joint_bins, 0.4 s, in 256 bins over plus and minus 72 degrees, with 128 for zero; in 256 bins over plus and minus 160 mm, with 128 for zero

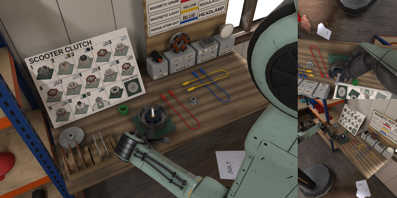R joints -8 -5 89 -37 -65 -111, 521 -117 54, 62 -75 -22, -14 17 -98, 0, tips 19 43 148, 22 68 149, 8 54 76, -14 52 67. Torso joints 833. Camera 29 248 856, 56 -41 -72, -64 -76 -6

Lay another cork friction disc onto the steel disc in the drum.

132 128 146 147 115 121 0 128 127 128 128 128 129 128 126 139 128 125 138 128
